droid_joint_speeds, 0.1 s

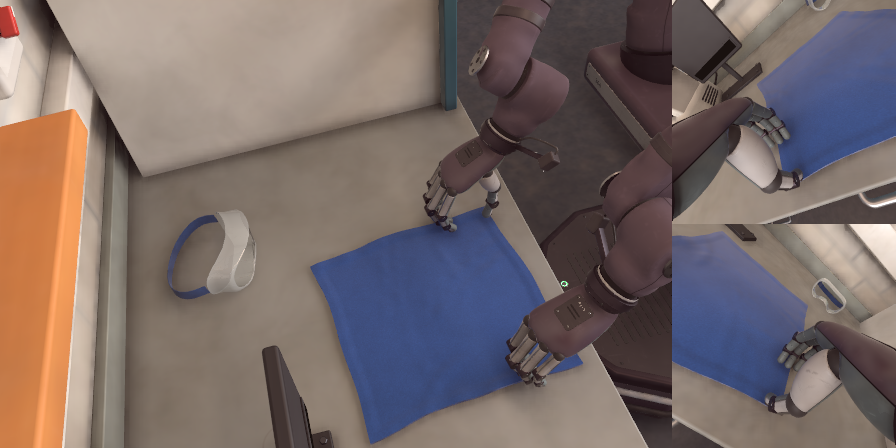R joints -40 47 -7 89 125 -34 -111, 574 153 19, 0 0 -100, 100 9 0, 49, tips 15 10 140, 21 74 140, 4 74 140, -12 75 136, -27 78 121. L joints 6 15 -15 119 -24 5 2, 550 426 19, 0 0 -100, -100 -8 0, 49, tips 15 -10 140, 21 -74 140, 4 -74 141, -12 -75 136, -27 -78 121. Torso joints 505. Camera 821 816 865, -2 -65 -76, -97 20 -14

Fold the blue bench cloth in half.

[-0.01, 0.00, -0.01, 0.03, -0.03, 0.03, 0.04, 0.57, 0.000, 0.000, 0.000, 0.000, 0.000, 0.000, 0.000, 0.000, 0.000, 0.000, 0.000, 0.000, 0.000, 0.000, 0.000, 0.05, 0.03, 0.03, 0.00, 0.00, -0.03, -0.02, 0.57, 0.000, 0.000, 0.000, 0.000, 0.000, 0.000, 0.000, 0.000, 0.000, 0.000, 0.000, 0.000, 0.000, 0.000, 0.000, -0.001]
